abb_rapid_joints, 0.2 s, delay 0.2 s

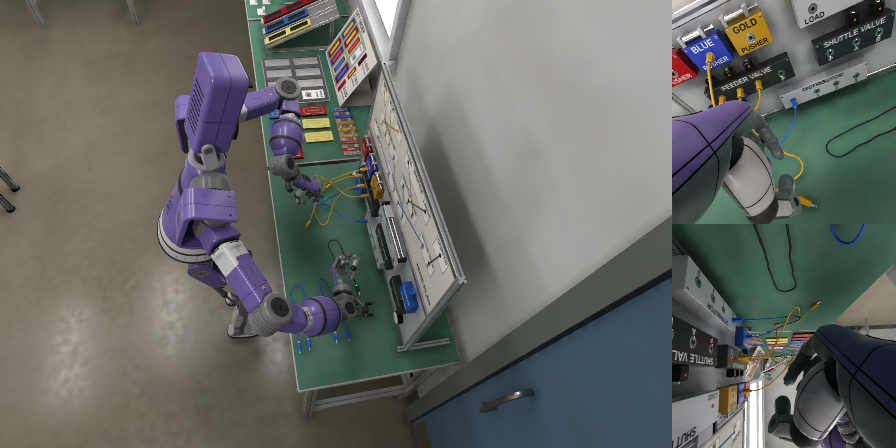R joints 80 68 -108 82 10 62 -95, 455 -226 232, 52 76 39, -32 60 -73, 6, tips 18 32 106, 18 62 107, 6 44 74, -10 41 66. L joints 97 32 -103 136 45 -88 121, 336 15 204, -8 -19 -98, -98 -15 11, 11, tips 18 -29 107, 18 -65 108, 7 -44 74, -10 -40 66. Torso joints 525. Base. Camera 153 -886 1576, 17 50 -85, 98 -19 8
T_ROB_R: MoveAbsJ [79.9,67.7,-107.5,82.2,9.5,61.8,-94.9], vmax, fine, tool0;
T_ROB_R: g_MoveTo 6.3;
T_ROB_R: Set_thumb [17.7,31.6,106.2];
T_ROB_R: Set_index [17.9,62.2,107.3];
T_ROB_R: Set_middle [6.1,43.5,74.3];
T_ROB_R: Set_ring [-10.1,40.6,66.0];
T_ROB_L: MoveAbsJ [96.8,31.5,-103.4,136.1,44.6,-88.1,121.3], vmax, fine, tool0;
T_ROB_L: g_MoveTo 10.5;
T_ROB_L: Set_thumb [17.8,-29.0,106.7];
T_ROB_L: Set_index [17.8,-65.2,107.7];
T_ROB_L: Set_middle [6.6,-43.9,74.1];
T_ROB_L: Set_ring [-9.9,-40.1,65.8];
Set_torso [524.6];
Set_base [0.0,0.0,0.0];

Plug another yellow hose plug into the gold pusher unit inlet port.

T_ROB_R: MoveAbsJ [80.0,67.7,-107.5,82.2,9.5,61.7,-94.9], vmax, fine, tool0;
T_ROB_R: g_MoveTo 6.6;
T_ROB_R: Set_thumb [17.4,30.9,106.7];
T_ROB_R: Set_index [18.5,62.8,107.7];
T_ROB_R: Set_middle [6.1,43.8,74.9];
T_ROB_R: Set_ring [-10.1,40.8,66.2];
T_ROB_L: MoveAbsJ [92.8,32.2,-110.4,136.6,33.5,-80.4,111.6], vmax, fine, tool0;
T_ROB_L: g_MoveTo 12.0;
T_ROB_L: Set_thumb [17.8,-28.0,106.7];
T_ROB_L: Set_index [17.8,-65.8,107.7];
T_ROB_L: Set_middle [6.6,-43.9,74.2];
T_ROB_L: Set_ring [-9.9,-40.2,65.1];
Set_base [0.2,0.0,0.0];
